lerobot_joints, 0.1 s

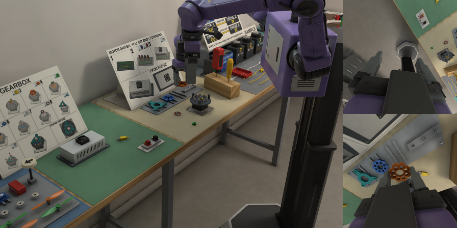R joints 129 48 21 109 -59 -56 118, 461 -318 88, 0 0 -100, -90 -44 0, 55. L joints 164 26 19 101 -5 -87 48, 481 250 374, 0 0 -100, 0 -100 0, 94. Torso joints 843. Base. Camera 607 1484 895, -5 -88 -48, -100 4 2
{"right_j1.pos": 129.0, "right_j2.pos": 48.4, "right_j3.pos": 21.0, "right_j4.pos": 109.2, "right_j5.pos": -58.8, "right_j6.pos": -56.4, "right_j7.pos": 117.7, "right_grip.pos": 58, "left_j1.pos": 163.5, "left_j2.pos": 25.6, "left_j3.pos": 19.0, "left_j4.pos": 100.6, "left_j5.pos": -5.0, "left_j6.pos": -87.0, "left_j7.pos": 48.0, "left_grip.pos": 100, "t1.pos": 842.7, "forward.pos": 0.0, "left.pos": 0.0, "turn_left.pos": 0.0}

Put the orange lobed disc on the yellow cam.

{"right_j1.pos": 133.6, "right_j2.pos": 46.2, "right_j3.pos": 22.4, "right_j4.pos": 120.2, "right_j5.pos": -61.8, "right_j6.pos": -57.2, "right_j7.pos": 121.0, "right_grip.pos": 48, "left_j1.pos": 163.4, "left_j2.pos": 25.6, "left_j3.pos": 19.0, "left_j4.pos": 100.6, "left_j5.pos": -5.2, "left_j6.pos": -86.7, "left_j7.pos": 47.9, "left_grip.pos": 100, "t1.pos": 844.1, "forward.pos": 0.0, "left.pos": 0.0, "turn_left.pos": 0.0}
